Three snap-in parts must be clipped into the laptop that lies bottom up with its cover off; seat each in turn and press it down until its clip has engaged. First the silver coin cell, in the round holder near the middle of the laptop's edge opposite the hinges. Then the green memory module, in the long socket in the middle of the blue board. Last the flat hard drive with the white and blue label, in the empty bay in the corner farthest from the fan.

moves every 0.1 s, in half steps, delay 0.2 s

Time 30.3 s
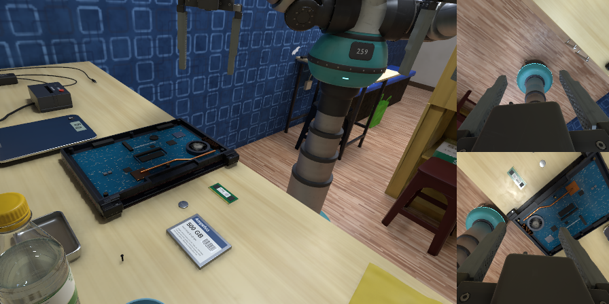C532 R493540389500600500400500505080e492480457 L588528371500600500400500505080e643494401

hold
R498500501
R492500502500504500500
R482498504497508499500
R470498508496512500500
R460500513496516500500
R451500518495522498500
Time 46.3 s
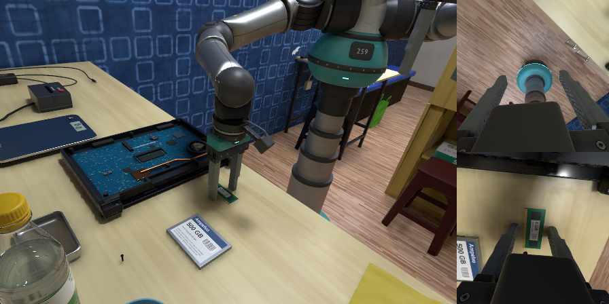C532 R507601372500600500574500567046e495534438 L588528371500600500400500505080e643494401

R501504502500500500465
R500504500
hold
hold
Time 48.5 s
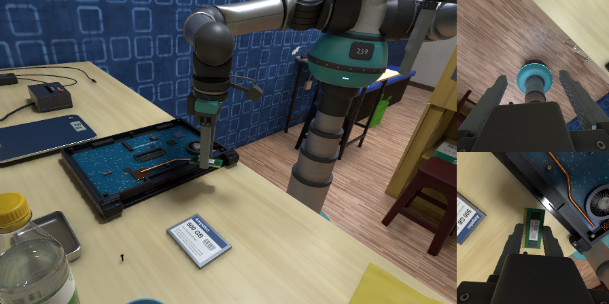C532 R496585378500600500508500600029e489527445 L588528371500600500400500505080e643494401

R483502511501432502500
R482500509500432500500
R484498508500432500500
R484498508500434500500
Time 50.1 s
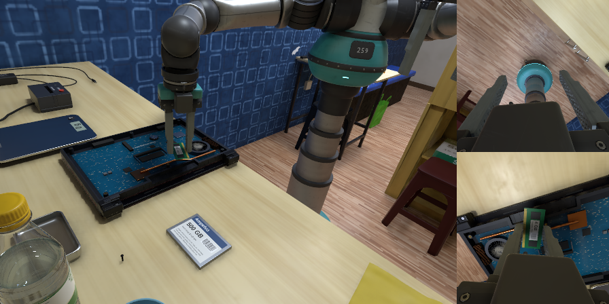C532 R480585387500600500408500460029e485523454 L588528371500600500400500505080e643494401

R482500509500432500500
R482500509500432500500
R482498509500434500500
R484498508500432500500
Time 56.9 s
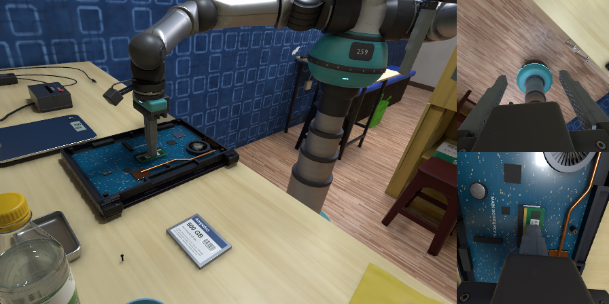C532 R463595396500600500567500425000e483523460 L588528371500600500400500505080e642494401

R500484500
R501476502
R501484502
hold
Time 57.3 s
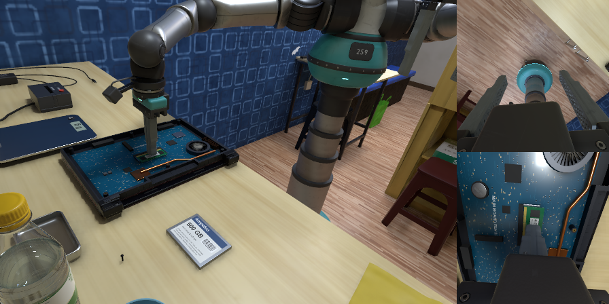C532 R463593396500600500567500425000e483522460 L588528371500600500400500505080e642494401

hold
hold
R510476484502506499530
R518454469502518499500
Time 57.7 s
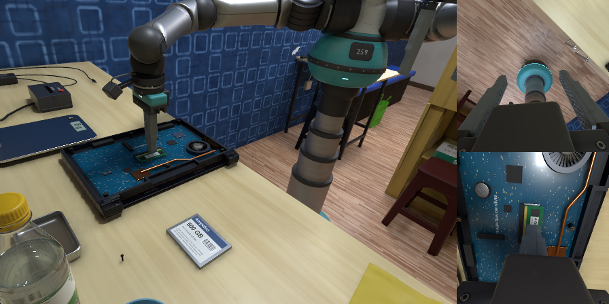C532 R463592396500600500567500425000e483522460 L588528371500600500400500505080e642494401

R523462457501538497500
R527482455502558495500
R526496453504566494500
R523500457502566495500e518502455
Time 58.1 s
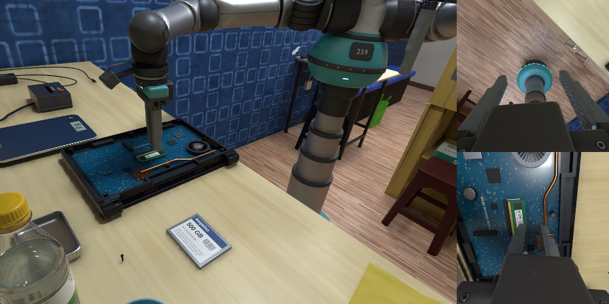C532 R467585389502600501549499413026e484522455 L588528371500600500400500505080e642494401

R524500459502566495500
R524498459500566496500
R523500457500566496500
R521500458499566494500
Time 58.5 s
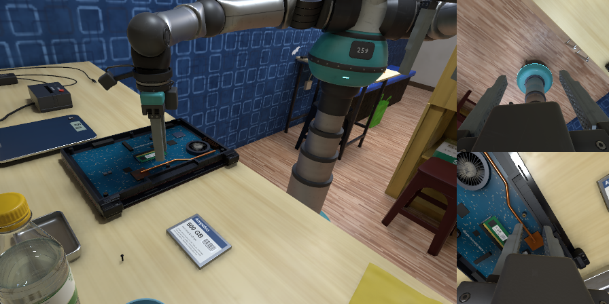C532 R473584380507600500500500400030e489523445 L588528371500600500400500505080e643494401

R524502459497566495500
R524500459496566496500
R524500459496566496500
R522500460497566495500
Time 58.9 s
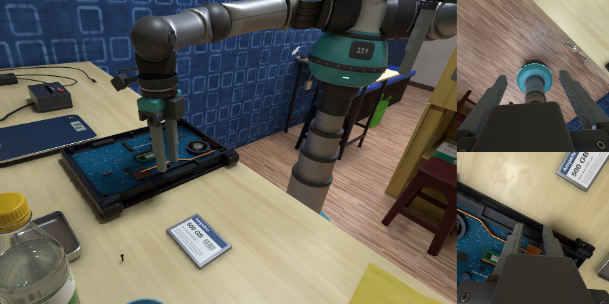C532 R477585371510599496458500409030e493525438 L588528371500600500400500505080e643494401

R523500457496566496500
R523500457495566498500
R524500459495566498500e506500490
R525500461494566496500e507498487
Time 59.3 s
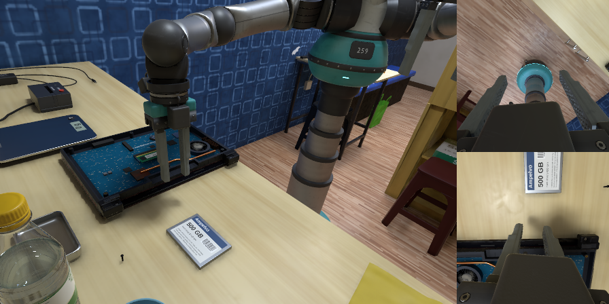C532 R483584361508599487415500447030e495526435 L588528371500600500400500505080e643494401

R522498460495568498500
R523500457493568499500
R525504456494566501500
R527508455494564501500
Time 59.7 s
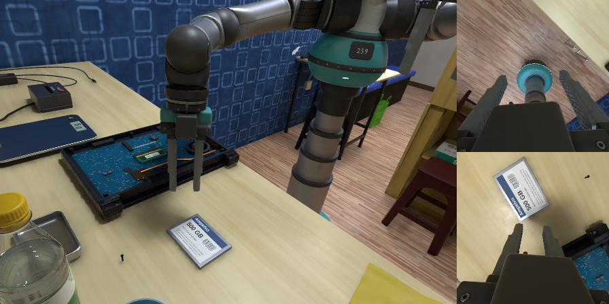C532 R489584352501598480400500495030e498526431 L588528371500600500400500505080e643494401

R528522453496548500500
R526538453496530502500
R518540469498514501500
R507534487
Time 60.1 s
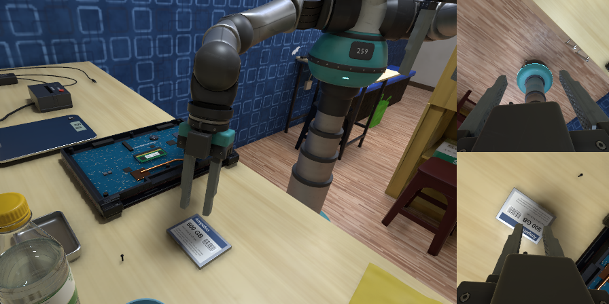C532 R495588342492597478406500535030e506528424 L588528371500600500400500505080e643494401

R501520497
R499508498500500500500
hold
R500498500
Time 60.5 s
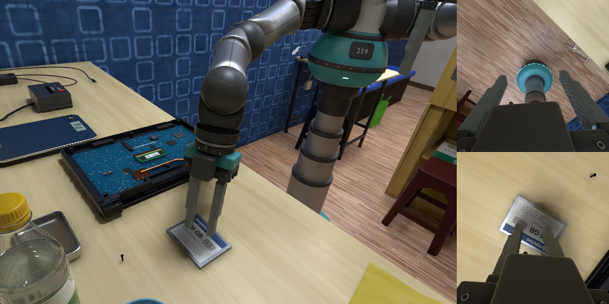C532 R496594339491597478408500539030e512530419 L588528371500600500400500505080e643494401

hold
hold
R498514501
R497526504
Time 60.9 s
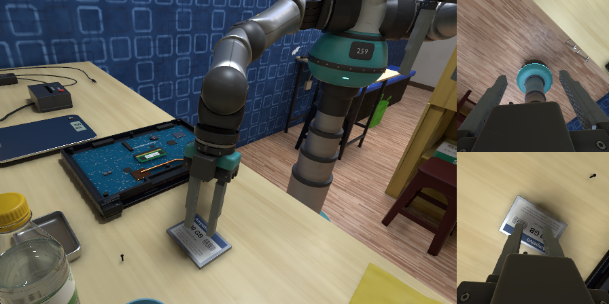C532 R496594339491597478408500539030e512530419 L588528371500600500400500505080e643494401

R499526503
R501520502
R506510513
R512508528
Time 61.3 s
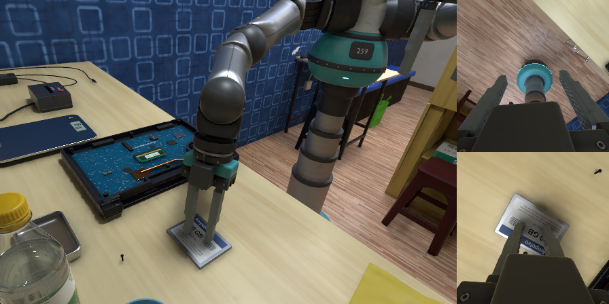C532 R496598339491597478408500539030e513532419 L588528371500600500400500505080e643494401

R513508540
R518508549e450506547
R520508553
R519508551
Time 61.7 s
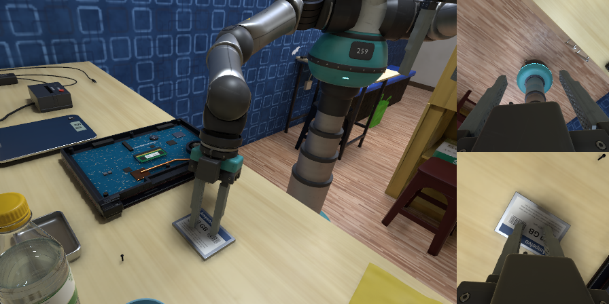C532 R499599345490597477408500539030e507534425 L588528371500600500400500505080e643494401

R519508546
R517508538
R510502524
R503496510
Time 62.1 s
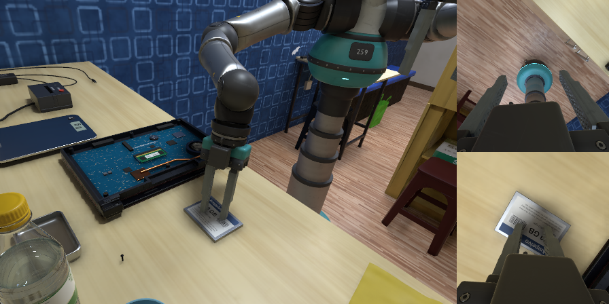C532 R502599354490597477408500539030e498534434 L588528371500600500400500505080e642494401

R499482503
R500470500
R500480500
R500494500
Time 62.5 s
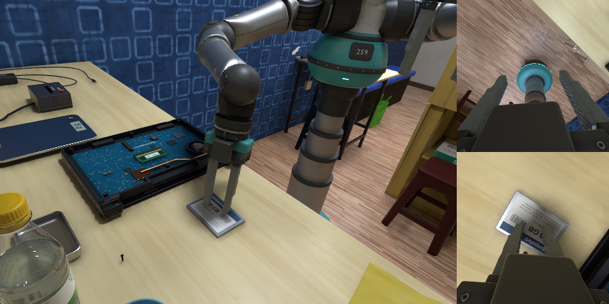C532 R503597357491597478408500539030e496533436 L588528371500600500400500505080e642494401

hold
hold
R504498494498476501540
R506498490498452501540
R506500490498442501540
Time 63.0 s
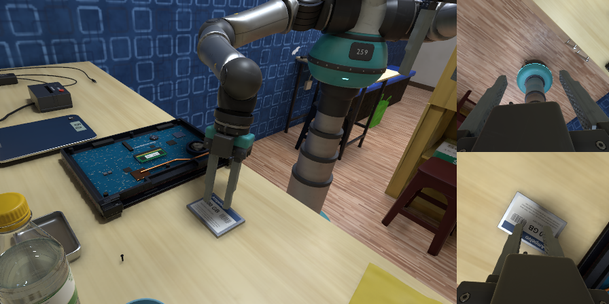C532 R503594357491597478408500539030e496532436 L588528371500600500400500505080e642494401

R506500490498438501535
R507500492497436499500
R506498490497436499500
R504500491498436501500
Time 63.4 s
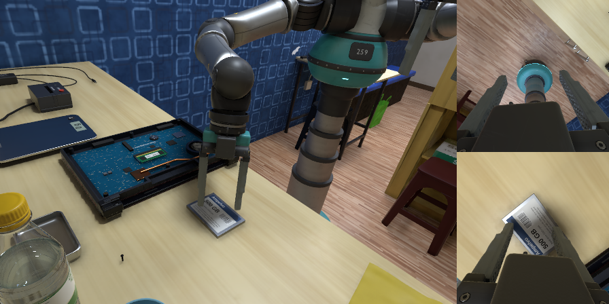C532 R505594355500597475400500498063e496532436 L588528371500600500400500505080e642494401

R507500492497438499500
R508500489499446498500
R507498487500456500500
R507498492498474501500
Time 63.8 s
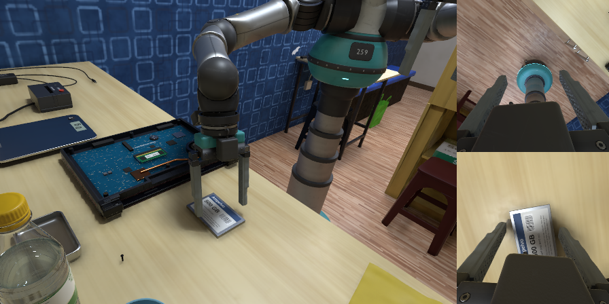C532 R506594353513596476412500452080e497532434 L588528371500600500400500505080e642494401

R503500496498490501500
hold
R500500500
R498502501
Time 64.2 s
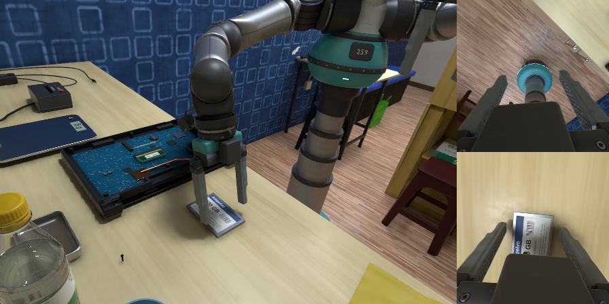C532 R507594351518596479424500435080e500532431 L588528371500600500400500505080e642494401

R496514502
R496528502e502502499
R498528501
R500518500
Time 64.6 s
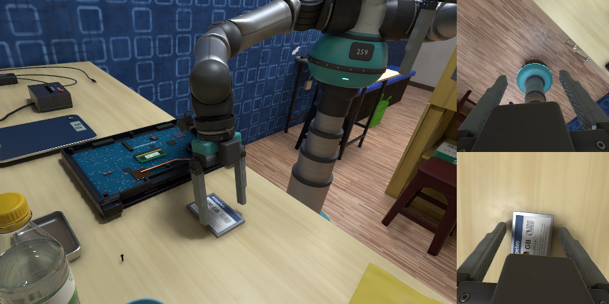C532 R507595351518596479425500434080e500533431 L588528371500600500400500505080e642494401

R500510500
hold
hold
hold
